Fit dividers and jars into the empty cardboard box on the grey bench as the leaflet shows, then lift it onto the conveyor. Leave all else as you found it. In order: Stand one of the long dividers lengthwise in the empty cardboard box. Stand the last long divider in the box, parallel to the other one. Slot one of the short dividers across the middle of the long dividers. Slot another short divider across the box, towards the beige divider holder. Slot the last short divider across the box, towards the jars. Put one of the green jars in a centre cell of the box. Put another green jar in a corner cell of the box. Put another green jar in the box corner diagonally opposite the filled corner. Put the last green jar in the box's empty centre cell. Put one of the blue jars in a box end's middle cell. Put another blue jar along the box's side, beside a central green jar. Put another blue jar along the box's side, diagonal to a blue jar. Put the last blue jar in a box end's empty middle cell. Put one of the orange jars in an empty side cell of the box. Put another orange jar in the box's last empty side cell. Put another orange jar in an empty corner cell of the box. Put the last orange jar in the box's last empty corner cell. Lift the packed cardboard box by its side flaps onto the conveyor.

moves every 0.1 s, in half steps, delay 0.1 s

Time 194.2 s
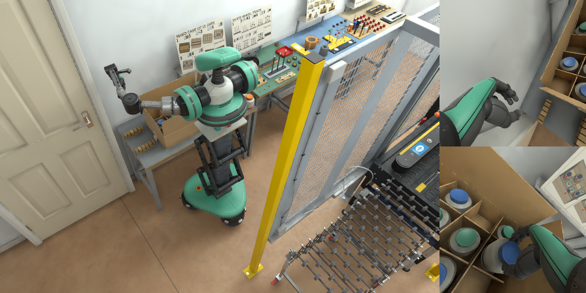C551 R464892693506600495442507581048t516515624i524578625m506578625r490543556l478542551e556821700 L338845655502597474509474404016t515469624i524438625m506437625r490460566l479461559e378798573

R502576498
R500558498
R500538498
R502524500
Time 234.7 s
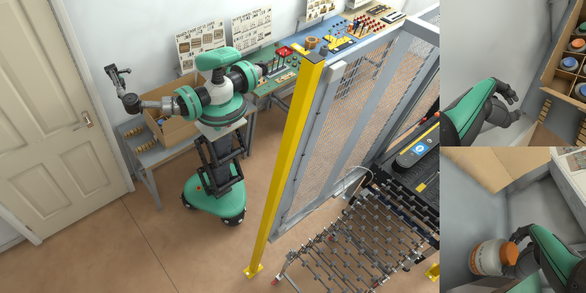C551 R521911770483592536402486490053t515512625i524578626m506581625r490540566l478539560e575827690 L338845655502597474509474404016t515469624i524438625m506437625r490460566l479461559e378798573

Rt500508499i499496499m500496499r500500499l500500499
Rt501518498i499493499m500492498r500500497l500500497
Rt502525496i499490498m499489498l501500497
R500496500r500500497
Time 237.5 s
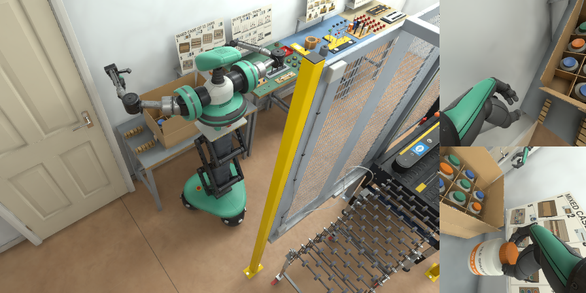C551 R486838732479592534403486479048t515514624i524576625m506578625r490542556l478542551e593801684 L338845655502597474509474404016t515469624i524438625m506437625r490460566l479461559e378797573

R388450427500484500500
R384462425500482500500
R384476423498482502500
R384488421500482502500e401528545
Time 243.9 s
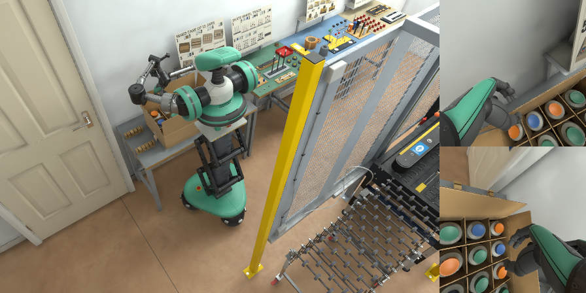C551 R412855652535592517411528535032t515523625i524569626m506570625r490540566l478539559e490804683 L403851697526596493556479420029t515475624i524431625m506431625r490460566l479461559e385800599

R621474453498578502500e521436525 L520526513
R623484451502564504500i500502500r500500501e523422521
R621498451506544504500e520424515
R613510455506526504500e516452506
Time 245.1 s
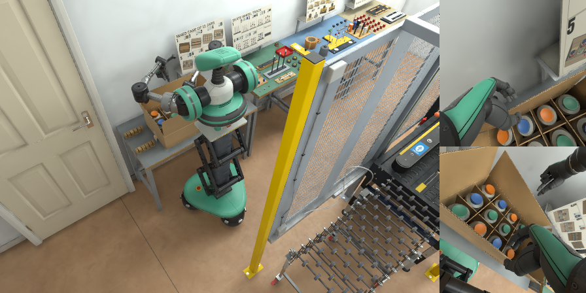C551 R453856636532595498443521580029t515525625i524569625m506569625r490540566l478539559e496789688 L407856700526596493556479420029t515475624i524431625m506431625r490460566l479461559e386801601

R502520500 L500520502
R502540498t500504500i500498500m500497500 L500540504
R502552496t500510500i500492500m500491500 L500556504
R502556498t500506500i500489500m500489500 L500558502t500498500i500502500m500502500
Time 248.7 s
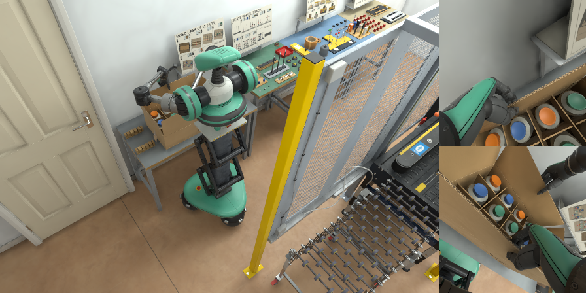C551 R453875636533595499443520580000t516541623i523555624m507554624r490543556l478542551e493797686 L407875700526596492556478420000t515461623i522448623m507447624r490454559l478458551e387809602

R500490498 L502486500
R500480498e510512506 L502478500e504514494
R500464498e518522508 L502462500e510524490
R502450496e524522507 L500438500e516518490
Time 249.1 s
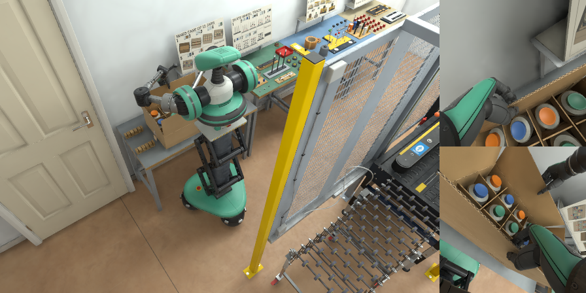C551 R453872636533594499443520580000t516541623i522555624m507554624r490543556l478542551e495799687 L407872700527596492556478420000t515461623i522448623m507447624r490454559l478458551e388812601

R502434494500498500500e522516503 L502430498e518508492
R502436494e520512499 L502434498e520502495
R500444494e520514495 L504446498e522502497
R500456496e520520491 L502454500t506464479i499512495m498515491e524500499
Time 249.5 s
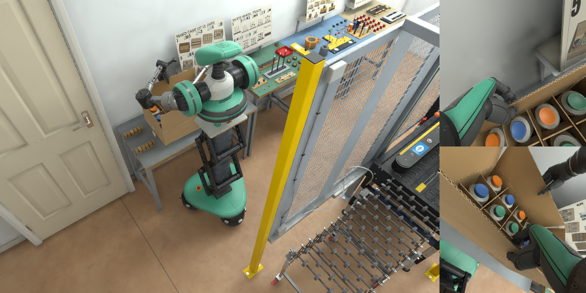C551 R453859636533594500443520579000t516541623i522555624m507554624r490543556l478542551e499803687 L407860700526596492556478420000t515461623i522448623m507447624r490454559l478458551e392813599

R500468496i498485493m498482488e522526489 L502464502e526506499
Re518530488 L502482500e522518499
hold
Li497510495
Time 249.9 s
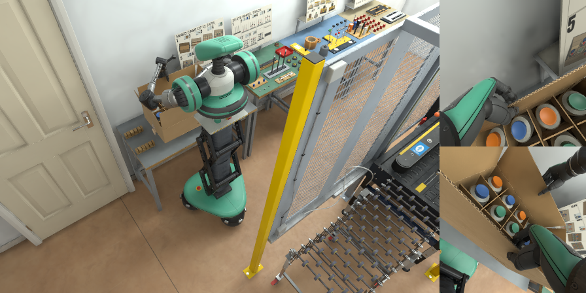C551 R453857636533594499443520579000t515541623i523555624m505554624r490543556l478542551e503808685 L407858700526596492556478420000t515461623i524449624m507447624r490454560l478458551e397815599

Ri497486494m499483490
hold
R502490496
Rt501533481m498482489 B497503499
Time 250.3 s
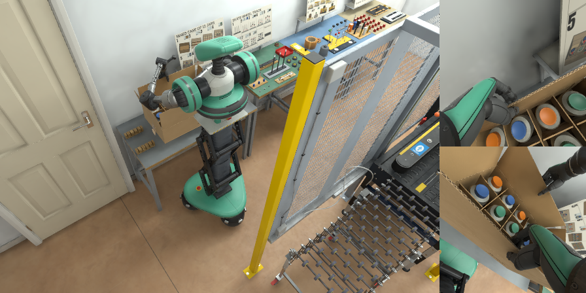C551 R452857636533595499443520580000t516541623i523555624m507554624r490543556l478542551e502808685 L407858700526596492556478420000t515461623i523448623m507447624r490454559l478458551e397816599

B494508498
B490513497
B487518496
B484523494
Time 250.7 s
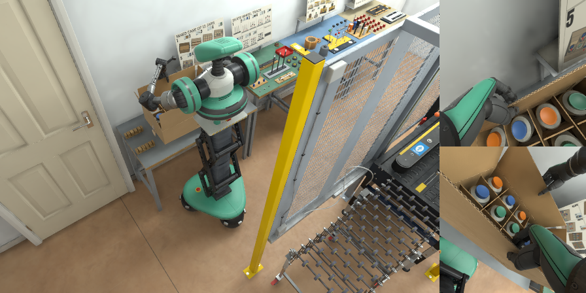C551 R451857631533595499443520580000t515541623i523555625m505554624r490543556l478542551e501808679 L407858696526596492556478420000t515461623i523448623m507447624r490454560l478458551e395816594

L498488492 B481527493
B478530492
B476533492
Lt507463479 B475536491
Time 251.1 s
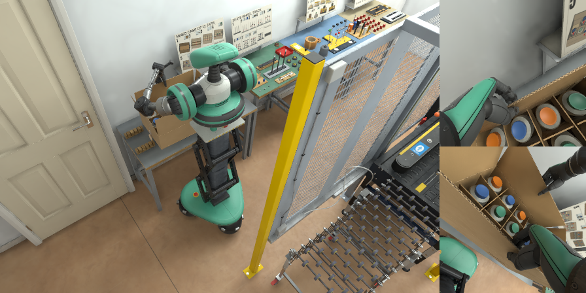C551 R447857618533595498445520581000t515541623i523555625m505554624r490543556l478542551e498808665 L403858683526596491554478419000t515461623i523448623m507447624r490454559l478458551e390816582

B473539490
B471540490
B470541490
B470542490
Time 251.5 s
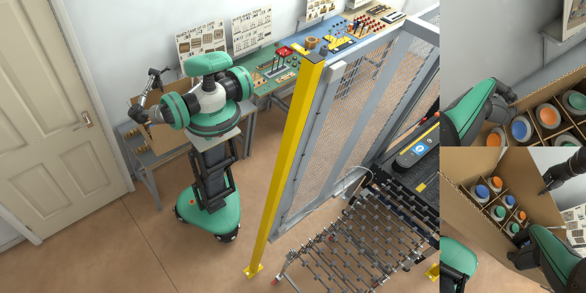C551 R440857600533595497448520583000t515541623i523555625m505554624r490543556l478542551e493808646 L399858666526596491551478417000t515461623i523448623m507447624r490454559l478458551e382816567

B471542490
B472540490
B473538490
B474536491
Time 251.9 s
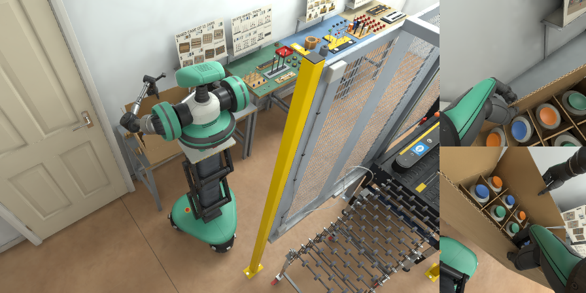C551 R433857582532595497450520584000t515541623i523555625m505554624r490543556l478542551e487808627 L394858650525596490549478416000t515461623i523448623m507447624r490454559l478458551e374816551

B475534492
B478531492
B481527493
Rt500533481i498485493 B484522494
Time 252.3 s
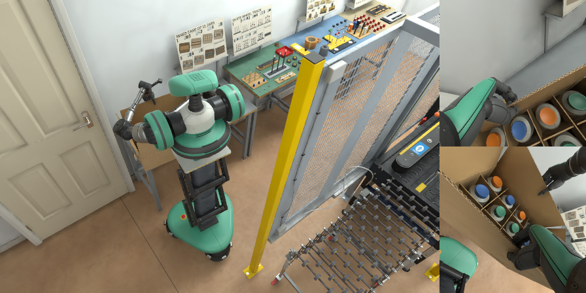C551 R428857568532595496452520585000t515541623i523555625m505554624r490543556l478542551e483808612 L390857637525596490547478414000t515461623i523448623m507447624r490454559l478458551e368816539

B486518496
B490514497
Ri496487494 B494509498
hold
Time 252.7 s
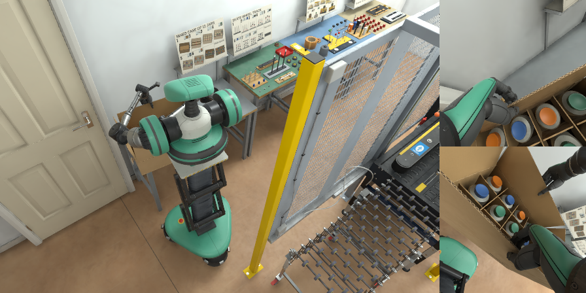C551 R425857562532595496453520586000t515541623i525554624m505554624r490543556l478542551e480808605 L387858631525596489546478414000t515461623i523448623m507447624r490454559l478458551e365816533

R502492500498500500500 B498502499
B496504498
B494507496
B491509494
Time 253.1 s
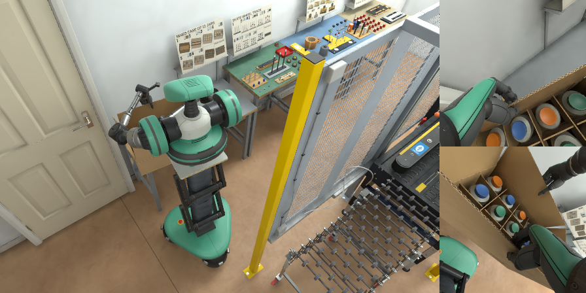C551 R425857561532594495454521586000t515541623i525555624m505554624r490543556l478542551e480808603 L388858631525596489546478414000t516461623i523448623m507447624r490454559l478458551e364816531

R498490490 B488512492
B485516490
Lt507463478m498515490 B483519489
B480521488
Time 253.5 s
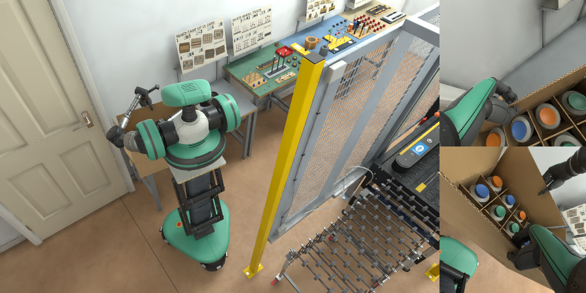C551 R423857554532594494456521587000t515541623i525555624m505554624r490543556l478542551e480808594 L388858624525596488543478413000t515461623i523448623m507447624r490454559l478458551e362816526

B478523486
B476526484
Lt508463478m500514492 B474528483
B472530482
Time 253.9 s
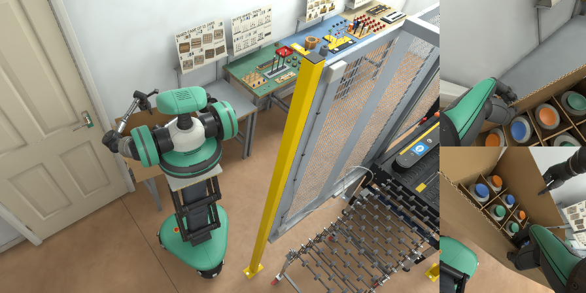C551 R420857542532595492460521589000t515541623i525555624m505554624r490543556l478542551e478808580 L388858614524596487539478411000t515461623i523448623m505447623r490454559l478458551e357816517

B470532481
B468534479
B467536478
Ri496486493m499482488 B466537478
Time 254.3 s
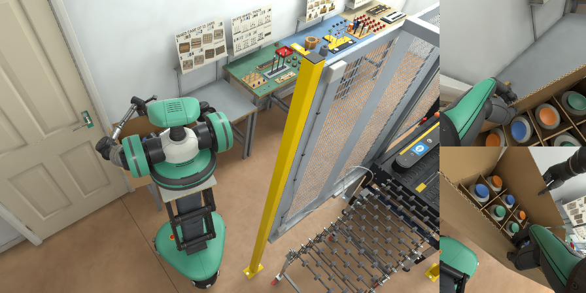C551 R415857527531595491465521591000t515541623i525555624m505554624r490543556l478542551e476808561 L387858600524596486534478408000t515461623i523448623m505447623r490454559l478458551e351816505

B465538478
B464539477
B464540476
B463540476
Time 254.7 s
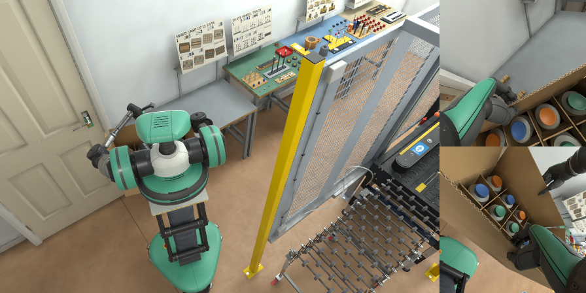C551 R408857509531594489471521594000t515541623i524555624m506554624r490543556l478542551e471808540 L385858584522596484528478406000t515461623i523448623m505447623r490454559l478458551e343816492

B463540476
B463540476
B463540476
B463540476
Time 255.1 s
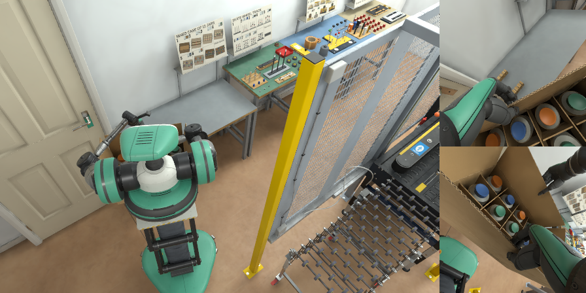C551 R400857492530594487478520595000t515541623i524555624m506554624r490543556l478542551e464808518 L382858568521596483521478405000t515461623i523448623m505447623r490454559l478458551e334816480

B464539477
B465538478
B466537478
B468536479
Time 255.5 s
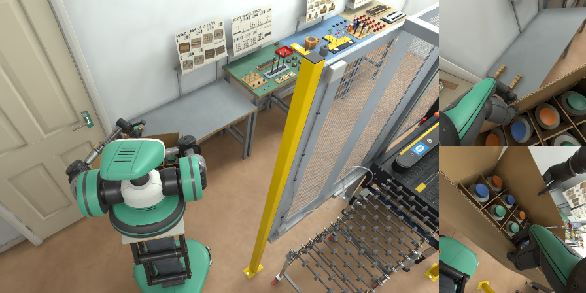C551 R390857476529594485484520597000t515541623i524555624m506554624r490543556l478542551e457808498 L378858553520596481515478404000t515461623i523448623m505447623r490454559l478458551e324816468

B469534480
B471532481
B472530482
B474528483
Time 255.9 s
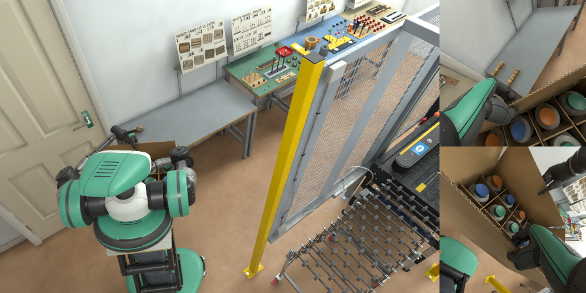C551 R382857463528594483490520597000t515541623i524555624m506554624r490543556l478542551e449808481 L374858541519596480509478403000t515461623i523448623m505447623r490454559l478458551e315816459

B476525484
B479523486
B481520488
B483518489
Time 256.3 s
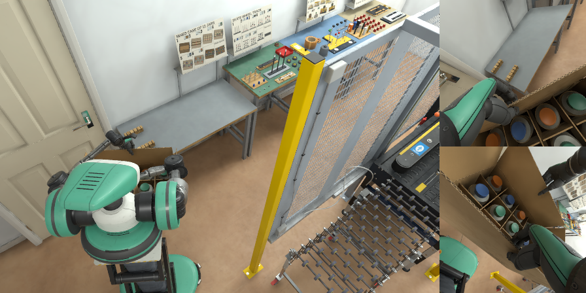C551 R375857453527594482494520598000t515541623i524555624m506554624r490543556l478542551e444808469 L370858531518596480505478403000t515461623i523448623m505447623r490454559l478458551e308816453

B485515491
B488513493
B491509494
B494506496
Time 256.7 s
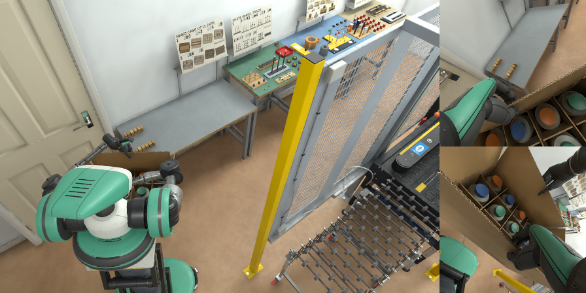C551 R371857449527594481496520598000t515541623i524555624m506554624r490543556l478542551e440808463 L368858527518596479503478402000t515461623i523448623m505447623r490454559l478458551e304816449

B497503498
B498501499
Li497511494 B498498497
B495494494
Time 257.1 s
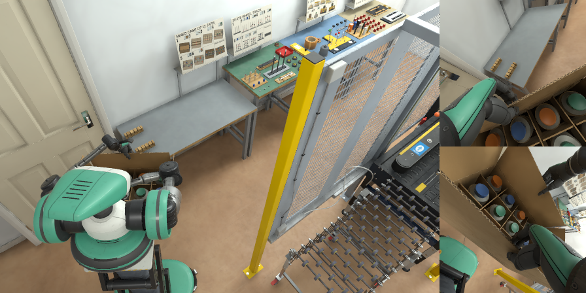C551 R371857448527594481497521598000t515541623i524555624m506554624r490543556l478542551e440808461 L369858526518596479502478402000t515461623i523448623m505447623r490454559l478458551e304816448

B493490490
B490487487
B487484483
B484481480
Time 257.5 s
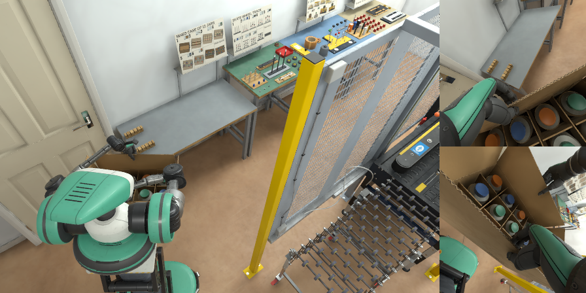C551 R378857445526594480500521598000t515541623i524555624m506554624r490543556l478542551e448808455 L379858523517596478499478402000t515461623i523448623m505447623r490454559l478458551e312816448

B482479477
B480476474
B478473471
B475470469
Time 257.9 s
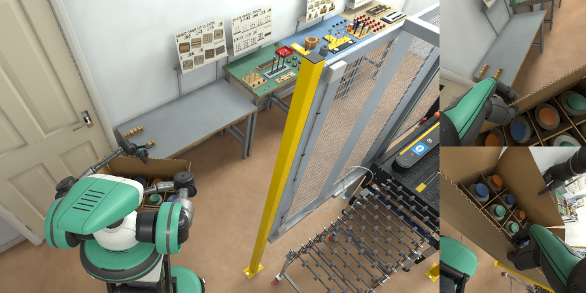C551 R392857437525594478507521598000t515541623i524555624m506554624r490543556l478542551e462808443 L399858515515596477492478403000t515461623i523448623m505447623r490454559l478458551e326816445

B473468466
B471466463
B469464461
B467462459
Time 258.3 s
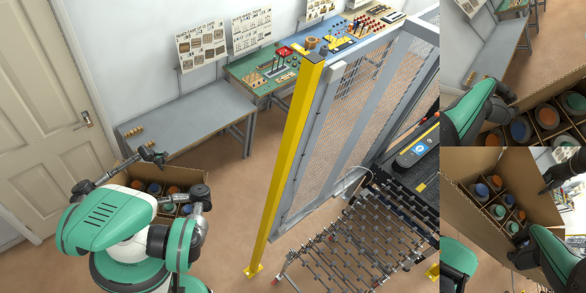C551 R412857425522594476518521596000t515541623i524555624m506554624r490543556l478542551e482808423 L426858502513596476482478404000t515461623i523448623m505447623r490454559l478458551e346816439

B467461458
B465460456
B464458455
B463457453
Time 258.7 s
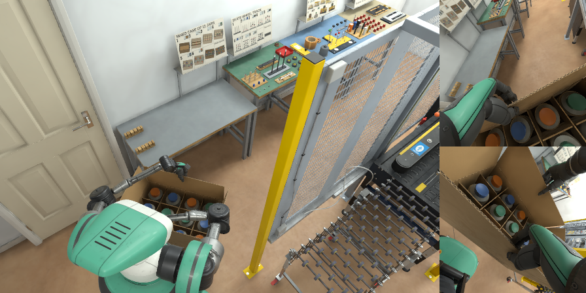C551 R433857407519594473530521593000t515541623i524555624m506554624r490543556l478542551e502808396 L457858482510596474470478407000t515461623i523448623m505447623r490454559l478458551e370816430

Rt501533482m498481488 B463457453
B461456452
Lt507462477i498511495 B461456452
B461456452
